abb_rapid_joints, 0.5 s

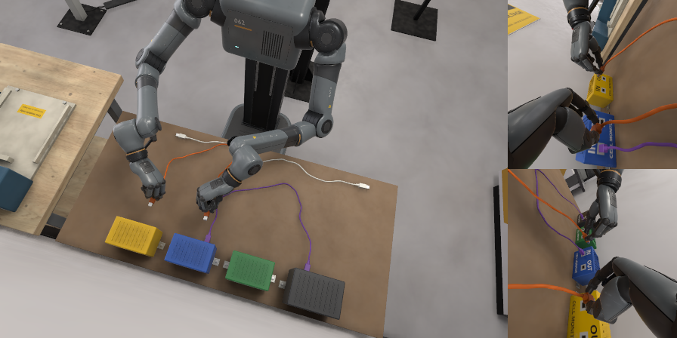R joints 31 38 -22 96 58 -51 -47, 705 -169 113, 56 1 -83, 34 91 24, 1, tips 12 33 122, 24 58 124, 6 45 63, -14 43 56. L joints 34 19 -32 96 22 -53 -19, 688 17 117, 56 5 -83, -47 84 -26, 1, tips 13 -34 123, 25 -59 124, 6 -45 63, -14 -43 56. Torso joints 674. Base. Camera 883 188 1085, -36 -7 -93, -31 95 5
T_ROB_R: MoveAbsJ [31.3,38.0,-21.6,96.0,58.1,-50.7,-46.8], vmax, fine, tool0;
T_ROB_R: g_MoveTo 1.3;
T_ROB_R: Set_thumb [12.1,33.3,122.2];
T_ROB_R: Set_index [24.5,57.6,124.4];
T_ROB_R: Set_middle [5.6,44.8,63.1];
T_ROB_R: Set_ring [-13.6,42.7,56.1];
T_ROB_L: MoveAbsJ [34.2,18.9,-32.4,96.0,22.2,-53.2,-19.2], vmax, fine, tool0;
T_ROB_L: g_MoveTo 1.2;
T_ROB_L: Set_thumb [13.1,-34.3,122.5];
T_ROB_L: Set_index [24.6,-59.1,124.4];
T_ROB_L: Set_middle [5.6,-44.9,63.4];
T_ROB_L: Set_ring [-13.6,-42.9,56.4];
Set_torso [674.1];
Set_base [0.0,0.0,0.0];

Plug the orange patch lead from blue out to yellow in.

T_ROB_R: MoveAbsJ [35.9,37.1,-22.0,88.8,67.7,-50.9,-57.5], vmax, fine, tool0;
T_ROB_R: g_MoveTo 0.0;
T_ROB_R: Set_thumb [18.3,41.5,120.5];
T_ROB_R: Set_index [23.5,48.8,121.6];
T_ROB_R: Set_middle [5.6,44.3,63.4];
T_ROB_R: Set_ring [-13.4,42.6,56.2];
T_ROB_L: MoveAbsJ [42.6,17.4,-35.0,85.1,34.3,-47.2,-28.9], vmax, fine, tool0;
T_ROB_L: g_MoveTo 0.0;
T_ROB_L: Set_thumb [19.4,-54.4,115.0];
T_ROB_L: Set_index [22.6,-39.5,115.5];
T_ROB_L: Set_ring [-13.4,-43.0,56.4];
Set_base [0.2,0.0,0.0];
